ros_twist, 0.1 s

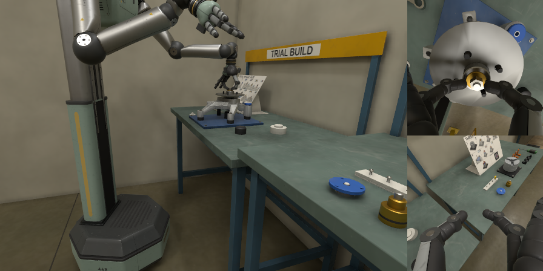R 611 -397 1193, 76 -36 -54, -43 -90 -1, 25, tips 0 -22 145, 23 100 131, 0 21 147, -23 102 129. L 629 255 968, 0 0 -100, 70 -72 0, 25, tips 0 23 129, 23 -103 129, 0 -20 130, -23 -102 129. Base. Camera 559 -1164 1088, -6 96 -28, 100 6 1

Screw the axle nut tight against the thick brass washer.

right_twist: {linear: {x: 0.000, y: 0.000, z: 0.000}, angular: {x: 0.00, y: 0.00, z: 0.00}}
right_gripper: {position: 0.025}
right_thumb: {thumb_x: 0.000, thumb_y: 0.000, thumb_z: 0.000}
right_index: {index_x: 0.000, index_y: 0.000, index_z: 0.000}
right_middle: {middle_x: 0.000, middle_y: 0.000, middle_z: 0.000}
right_ring: {ring_x: 0.000, ring_y: 0.000, ring_z: 0.000}
left_twist: {linear: {x: 0.004, y: -0.008, z: -0.004}, angular: {x: 0.01, y: -0.04, z: 2.00}}
left_gripper: {position: 0.025}
left_thumb: {thumb_x: 0.000, thumb_y: 0.000, thumb_z: 0.000}
left_index: {index_x: 0.000, index_y: 0.000, index_z: 0.000}
left_middle: {middle_x: 0.000, middle_y: 0.000, middle_z: 0.000}
left_ring: {ring_x: 0.000, ring_y: 0.000, ring_z: 0.000}
cmd_vel: {linear: {x: 0.000, y: 0.000}, angular: {z: 0.00}}
